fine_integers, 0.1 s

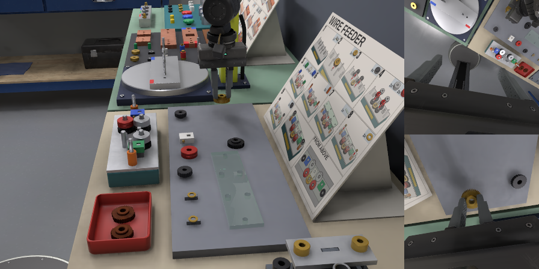R 624 -173 75, 0 0 -100, -96 27 0, 21. L 458 -9 447, 0 0 -100, 0 -100 0, 110. Camera 195 -1110 504, 33 82 -47, 93 -38 -2
62402,-17346,7527,-18989,25022,-87,2136,45755,-950,44691,31415,6,-19,11000

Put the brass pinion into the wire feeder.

59001,-18556,9606,-19007,25053,21,1656,45712,-987,44703,31423,5,-8,11000
